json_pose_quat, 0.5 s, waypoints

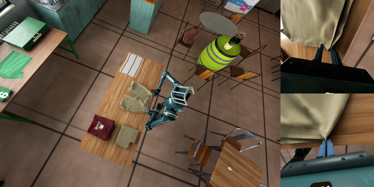R 295 -173 812, 11 0 -99, 17 -99 2, 3. L 306 176 810, 59 0 -81, -81 0 -59, 25. Base. Camera 519 678 2724, 0 -37 -93, -92 -37 15
{"right": {"position": [0.295, -0.173, 0.812], "rotation": [0.005, 0.995, 0.086, 0.053], "gripper": 0.003}, "left": {"position": [0.306, 0.176, 0.810], "rotation": [0.219, -0.672, 0.672, -0.219], "gripper": 0.025}, "base": [0.000, 0.000, 0.000]}

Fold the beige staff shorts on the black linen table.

{"right": {"gripper": 0.002}, "left": {"position": [0.295, 0.201, 0.815], "rotation": [0.199, -0.679, 0.678, -0.200], "gripper": 0.028}}
